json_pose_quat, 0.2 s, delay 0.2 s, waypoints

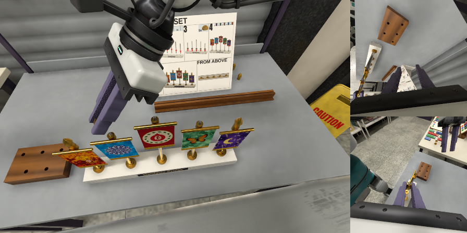R 332 102 285, -17 62 -77, 96 27 0, 17. L 462 411 263, 42 -53 -74, 78 62 0, 51. Base. Head -10 55. Camera 141 -12 547, 56 -10 -82, -17 -99 0
{"right": {"position": [0.332, 0.102, 0.285], "rotation": [0.271, -0.568, -0.749, -0.206], "gripper": 0.017}, "left": {"position": [0.462, 0.411, 0.263], "rotation": [0.323, 0.405, 0.841, -0.158], "gripper": 0.051}, "base": [0.000, 0.000, 0.000], "head": [-0.172, 0.960]}

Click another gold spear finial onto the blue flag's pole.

{"right": {"position": [0.331, 0.094, 0.279], "gripper": 0.001}, "left": {"position": [0.462, 0.412, 0.263]}, "base": [0.000, 0.000, 0.001], "head": [-0.162, 0.958]}
